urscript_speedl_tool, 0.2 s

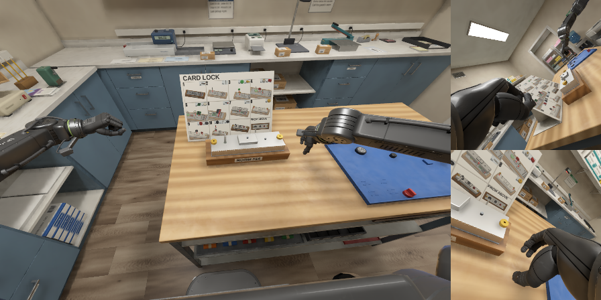R 287 414 386, 0 100 0, 26 0 97, 35, tips 12 16 105, 20 63 105, 5 63 105, -8 34 55, -18 33 50. L -365 382 435, 59 73 34, -67 68 -30, 0, tips 29 -54 85, 17 -35 54, 4 -34 54, -8 -32 49, -19 -32 46. Base. Head -5 48. Camera 552, 0 74 67, 100 0 0

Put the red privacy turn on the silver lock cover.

speedl(in_tool([-0.207, 0.011, 0.026, 0.00, 0.01, 0.29]), a=5) # right
rq_move(145) # right
set_thumb([0.000, 0.000, 0.000]) # right
set_index([0.000, 0.000, 0.000]) # right
set_middle([0.000, 0.000, 0.000]) # right
set_ring([0.000, 0.000, 0.000]) # right
set_little([0.000, 0.000, 0.000]) # right
speedl(in_tool([0.000, 0.000, 0.000, 0.00, 0.00, 0.00]), a=5) # left
rq_move(255) # left
set_thumb([0.000, 0.000, 0.000]) # left
set_index([0.000, 0.000, 0.000]) # left
set_middle([0.000, 0.000, 0.000]) # left
set_ring([0.000, 0.000, 0.000]) # left
set_little([0.000, 0.000, 0.000]) # left
set_base([0.000, 0.000, 0.00])
set_head([0.00, 0.00])
